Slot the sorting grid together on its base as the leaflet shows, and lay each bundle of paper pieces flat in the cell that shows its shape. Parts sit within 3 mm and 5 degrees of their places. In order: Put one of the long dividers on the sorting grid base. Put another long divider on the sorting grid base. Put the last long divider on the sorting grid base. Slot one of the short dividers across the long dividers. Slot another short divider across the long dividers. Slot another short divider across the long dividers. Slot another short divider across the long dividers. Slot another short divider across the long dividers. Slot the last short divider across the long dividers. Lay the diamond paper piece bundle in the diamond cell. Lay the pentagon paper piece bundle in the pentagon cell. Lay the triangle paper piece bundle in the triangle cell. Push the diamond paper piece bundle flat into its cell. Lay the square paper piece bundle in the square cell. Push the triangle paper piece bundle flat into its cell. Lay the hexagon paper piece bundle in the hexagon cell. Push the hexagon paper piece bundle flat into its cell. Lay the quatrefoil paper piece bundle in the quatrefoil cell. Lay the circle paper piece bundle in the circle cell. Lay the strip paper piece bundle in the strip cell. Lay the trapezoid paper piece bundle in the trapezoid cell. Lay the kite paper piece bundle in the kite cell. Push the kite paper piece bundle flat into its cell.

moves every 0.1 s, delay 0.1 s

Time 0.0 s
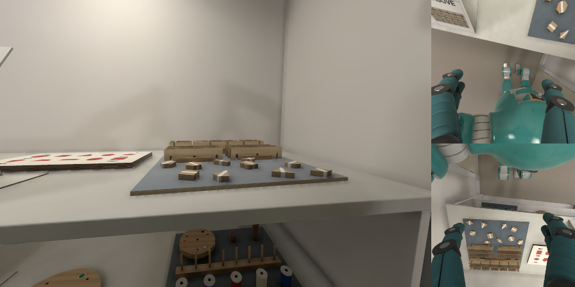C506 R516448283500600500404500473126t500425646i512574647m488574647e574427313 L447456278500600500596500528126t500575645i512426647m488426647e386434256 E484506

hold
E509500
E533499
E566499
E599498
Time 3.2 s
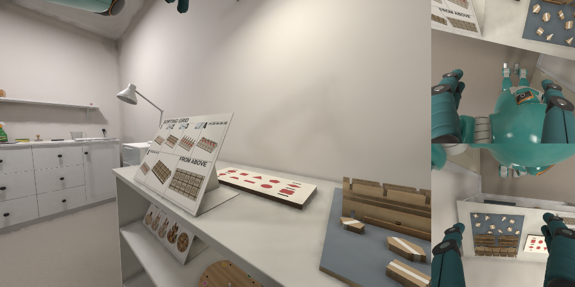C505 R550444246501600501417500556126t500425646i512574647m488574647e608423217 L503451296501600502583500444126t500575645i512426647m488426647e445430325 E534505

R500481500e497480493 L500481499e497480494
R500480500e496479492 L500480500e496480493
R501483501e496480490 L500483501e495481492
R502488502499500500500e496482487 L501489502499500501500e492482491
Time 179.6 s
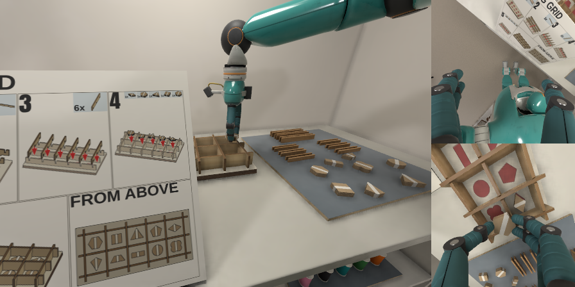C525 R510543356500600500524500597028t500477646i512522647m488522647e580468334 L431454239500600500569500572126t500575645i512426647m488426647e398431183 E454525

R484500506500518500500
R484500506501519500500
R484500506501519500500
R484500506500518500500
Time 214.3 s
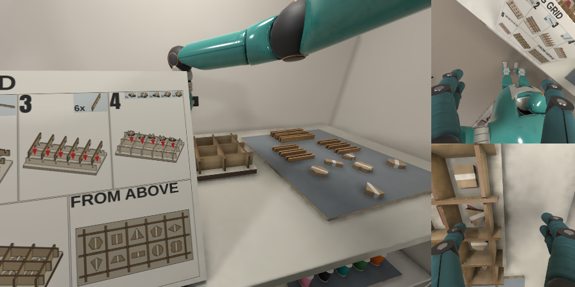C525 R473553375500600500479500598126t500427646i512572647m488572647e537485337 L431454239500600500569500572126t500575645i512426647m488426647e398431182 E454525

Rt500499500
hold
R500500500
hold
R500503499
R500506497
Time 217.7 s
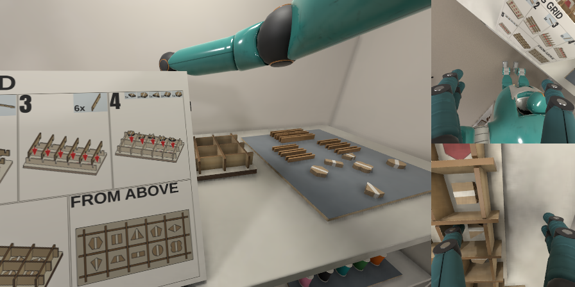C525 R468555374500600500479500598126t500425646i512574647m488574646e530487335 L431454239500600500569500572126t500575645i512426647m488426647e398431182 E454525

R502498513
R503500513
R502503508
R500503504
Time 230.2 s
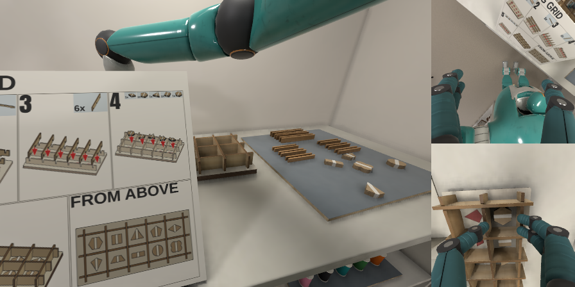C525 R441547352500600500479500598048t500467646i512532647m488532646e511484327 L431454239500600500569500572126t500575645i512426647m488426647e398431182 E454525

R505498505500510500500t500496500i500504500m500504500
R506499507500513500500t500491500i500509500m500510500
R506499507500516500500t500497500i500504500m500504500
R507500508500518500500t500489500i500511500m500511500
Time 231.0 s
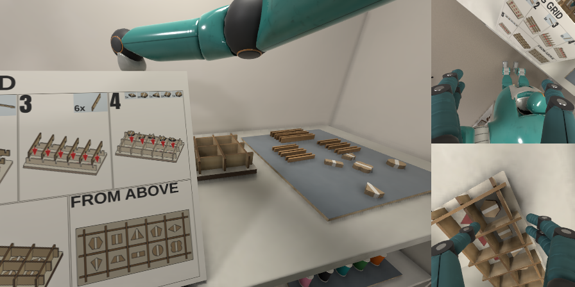C525 R446546359500600500523500597081t500450646i512548647m488548647e514484329 L431454239500600500569500572126t500575645i512426647m488426647e398431182 E454525

R508500509500518500500t500497500i500503500m500503500
R508500509500518500500t500490500i500510500m500510500
R508500509500518500500t500498500i500502500m500502500e503497502
R506501508500516500500t500491500i500510500m500510500e502496501
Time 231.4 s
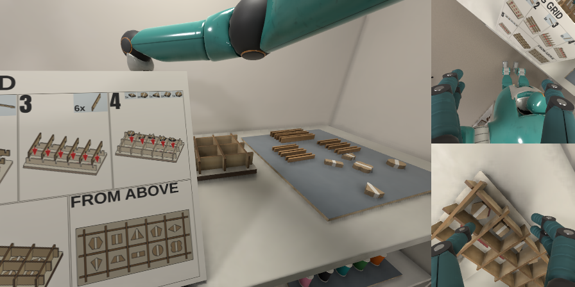C525 R450546363500600500549500587098t500442646i512556647m488557647e517484330 L431454239500600500569500572126t500575645i512426647m488426647e398431182 E454525

R505500507500513500500t500497500i500502500m500502500
R504505504500509500500t500491500i500510500m500509500
R503509504500506500500t500497500i500503500m500502500
R502513502t500491499i500510499m500510499
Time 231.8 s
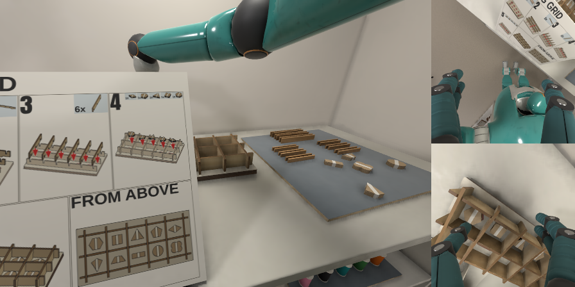C525 R452547365500600500564500577112t500435646i512564647m488564647e518484330 L431454239500600500569500572126t500575645i512426647m488426647e398431182 E454525

R501515501t500498499i500502499m500503499
R501514501t500495501i500508500m500508500
R502512501t500495500i500505500
R501507500t500495500
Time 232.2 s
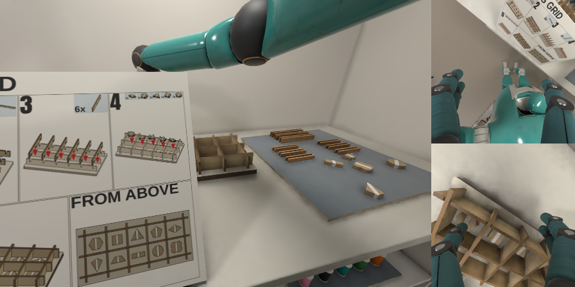C525 R452553366500600500565500576126t500429646i512572647m488572647e517487329 L431454239500600500569500572126t500575645i512426647m488426647e398431182 E454525

R500503500m500501500
hold
hold
R500502500
R500504500
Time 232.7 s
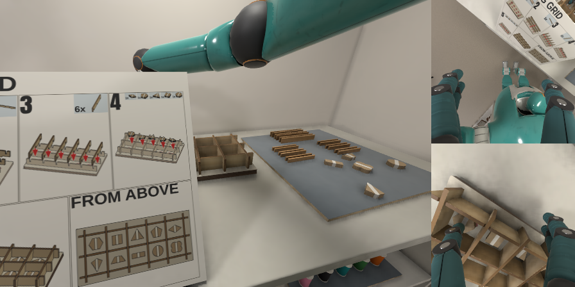C525 R453555366500600500565500576126t500425646i512574647m488574647e517488329 L431454239500600500569500572126t500575645i512426647m488426647e398431182 E454525

R500505500
R500504501
hold
R501500502
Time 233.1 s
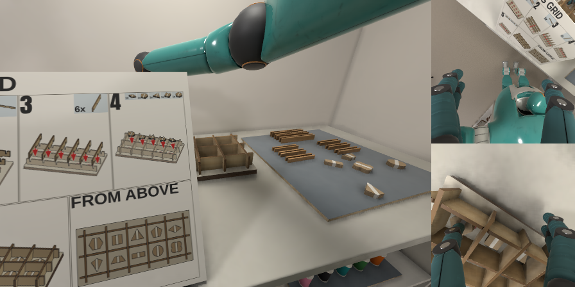C525 R453557366500600500565500576126t500425645i512574647m488574647e516489329 L431454239500600500569500572126t500575645i512426647m488426647e398431182 E454525

R502500502
R502500502
hold
hold
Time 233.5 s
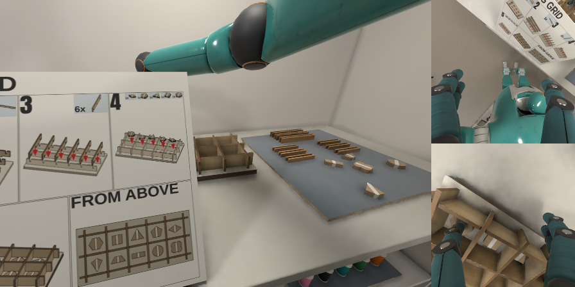C525 R453556367500600500565500576126t500425645i512574647m488574647e517489329 L431454239500600500569500572126t500575645i512426647m488426647e398431182 E454525

hold
R500493500
R500486500t500501500
R499481500
R500480500
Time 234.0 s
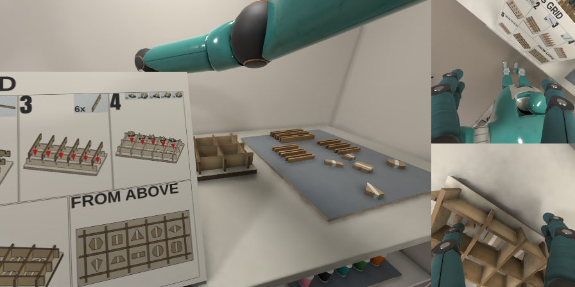C525 R453554367500600500565500576126t500425646i512574647m488574647e517487329 L431454239500600500569500572126t500575645i512426647m488426647e398431182 E454525

R502479500t500499500
R506479499500499500500t500501500i500499500m500499500
R519486496500495500500t500503501i500498501m500498501
R534494493500492500500t500503500i500497500m500497500
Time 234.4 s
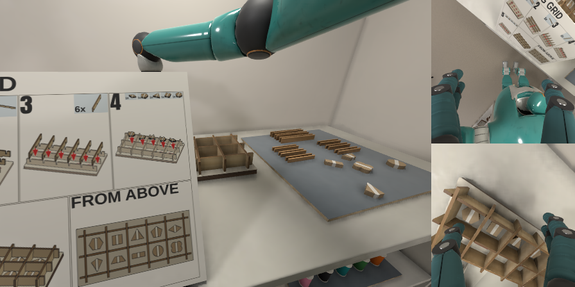C525 R454545367500600500564500576126t500425646i512573647m488574647e520484332 L431454239500600500569500572126t500575645i512426647m488426647e398431182 E454525

R544499492500490500500t500504500i500496500m500495500e553498515
R548499492499488500500t500504499i500496499
R551501492499487500500i500496499m500496499
R552502491499487499500t500503500i500496500m500496500
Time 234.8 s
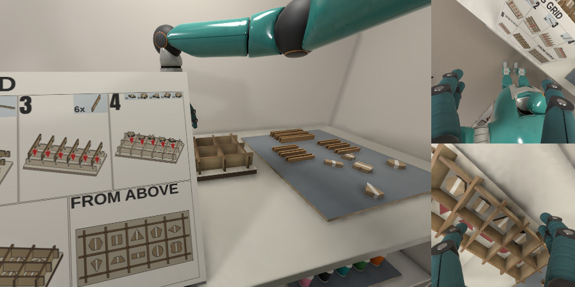C525 R474543363499600501550500586120t500431646i512568647m488568647e548482338 L431454239500600500569500572126t500575645i512426647m488426647e398431182 E454525

R552501491499487499500t500503500i500495500m500496500
R551500492499488500500t500504500i500495500m500495500
R551500492499488500500i500495500
R551501492499488500500t500507500i500495500m500496500
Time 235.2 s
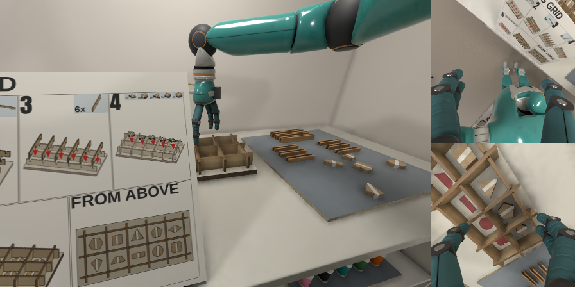C525 R494543360500600500535500594112t500434646i512563647m488563647e565479338 L431454239500600500569500572126t500575645i512426647m488426647e398431182 E454525

R551501492499487500500t500504500i500495500m500496500
R551502493500487500500t500506500i500495500m500496500e542471484
R552501493500488500500t500507500i500495500m500496500e537466482
R553501492499488499500i500495500m500495500
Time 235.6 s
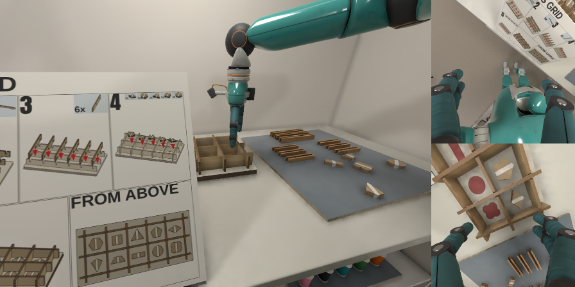C525 R516544357499600500517500599100t500441646i512557647m488558647e585470332 L431454239500600500569500572126t500575645i512426647m488426647e398431182 E454525

R552503491499488499500t500507500i500495500m500495500
R551501492500488500500t500504500i500495500m500492500
R553501491500487500500t500506500i500495500m500495500
R553500491500487500500t500507500i500495500m500495500
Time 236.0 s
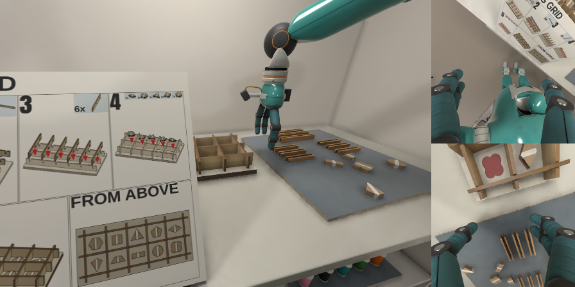C525 R542544353500600500496500600085t500449646i512550647m488551647e600448319 L431454239500600500569500572126t500575645i512426647m488426647e398431182 E454525

R553500491499488500500i500495500m500495500
R552500491499488500500t500507500i500495500m500495500
R551500491500487500500i500495500m500495500
R551499491500487500500t500503500i500495500m500495500
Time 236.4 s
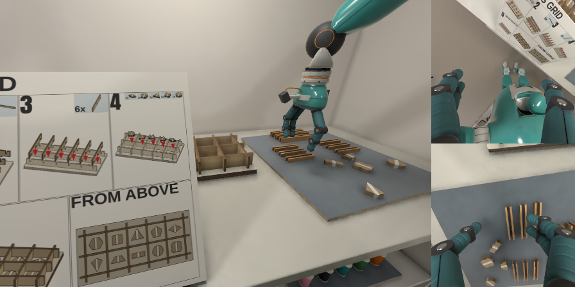C525 R562545349500600500480500598073t500455646i512545647m488546647e602436311 L431454239500600500569500572126t500575645i512426647m488426647e398431182 E454525

R552499492500487500500t500504500i500495500m500495500
R552500493500487500500t500504500i500495500m500495500
R552501492500488499500t500505500i500495500m500495500
R550502492500488499500t500505500i500495500m500495500
